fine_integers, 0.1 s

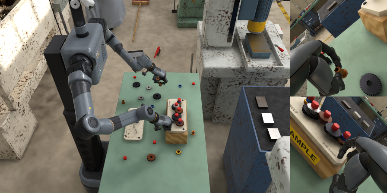R 489 -215 128, 1 1 -100, 96 29 2, 24, tips 17 19 107, 26 74 109, 6 44 74, -13 40 67. L 450 214 101, 4 1 -100, -100 0 -4, 3, tips 17 -31 108, 25 -56 109, 6 -45 64, -13 -42 57. Base. Camera 528 -1193 1358, -10 71 -70, 99 9 -5
48914,-21465,12809,18710,25162,225,2356,1745,1864,10742,2643,7384,10916,560,4355,7438,-1308,3999,6673,44981,21401,10128,-22041,21951,-311,256,1666,-3144,10759,2474,-5607,10947,560,-4492,6354,-1348,-4211,5724,0,0,0

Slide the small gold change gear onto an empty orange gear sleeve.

52950,-25124,12796,18952,25029,101,2381,1752,1859,10736,2619,7372,10910,560,4356,7449,-1335,4075,6639,41935,16863,10317,-21972,22068,-445,0,1888,-4240,10307,2382,-4566,10354,560,-4495,6343,-1326,-4139,5789,-2,-1,-4
